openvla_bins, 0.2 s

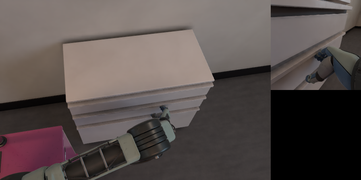R 122 121 1367, -49 -9 86, 76 -53 38, 58, tips 12 4 105, 17 74 105, 3 75 106, -10 75 103, -23 77 91. Camera 1706, 5 -53 -85

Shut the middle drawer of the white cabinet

131 136 118 128 128 128 250 128 119 128 129 138 127 128 137 128 128 135 128 127 135 125
